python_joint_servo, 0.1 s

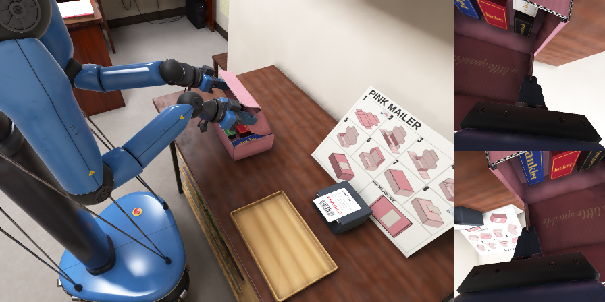R joints -27 -9 107 -39 -49 49, 541 -100 167, 87 -10 -49, 14 99 5, 2. L joints -24 -10 107 -34 -45 43, 545 107 165, 87 5 -49, -8 100 -5, 2. Torso joints 749. Base. Camera 172 -641 764, 30 58 -76, 90 -43 3
right.servo_j([-0.473, -0.151, 1.862, -0.686, -0.863, 0.861])
right.gripper.move(0.002)
left.servo_j([-0.413, -0.167, 1.869, -0.588, -0.786, 0.743])
left.gripper.move(0.002)
torso.move(0.749)
base.move(0.000, 0.000, 0.000)

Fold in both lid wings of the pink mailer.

right.servo_j([-0.505, -0.214, 1.771, -0.988, -0.682, 1.165])
right.gripper.move(0.000)
left.servo_j([-0.436, -0.231, 1.779, -0.904, -0.573, 1.057])
left.gripper.move(0.000)
